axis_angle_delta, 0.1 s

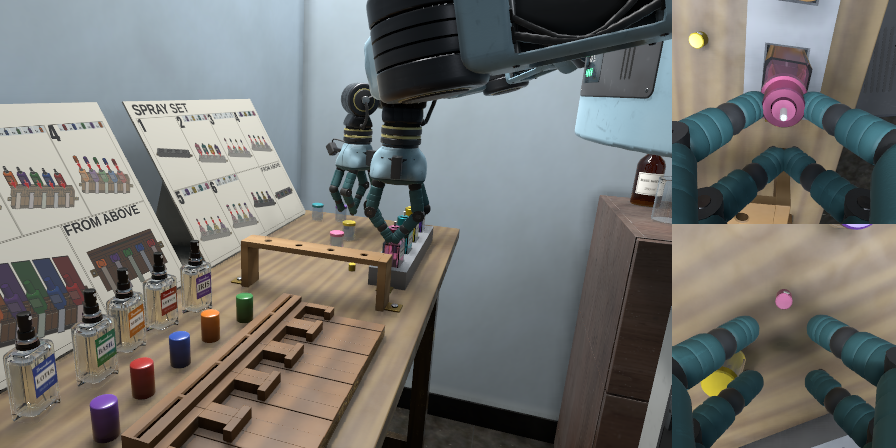R 433 -421 57, 0 0 -100, -64 -77 0, 25, tips 18 -21 131, 19 20 131, -19 21 131, -19 -21 131. L 346 -134 87, 0 -1 -100, -100 8 0, 15, tips 19 15 130, 19 -16 130, -19 -5 130, -19 5 130. Base. Camera 349 613 301, 11 -96 -27, -99 -13 4

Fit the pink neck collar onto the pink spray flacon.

right position: 0.1 0.0 0.0; gripper: 2.6; thumb: 0.0 0.0 0.0; index: 0.0 0.0 0.0; middle: 0.0 0.0 0.0; ring: 0.0 0.0 0.0
left position: 0.0 0.1 -0.8; rotation: 0.99 0.02 0.12 0.5; gripper: 0.1; thumb: 0.0 -2.0 -0.9; index: 0.0 3.1 -1.7; middle: 0.0 2.7 -1.8; ring: 0.0 -2.7 -1.8
base: 0.0 0.0 0.0
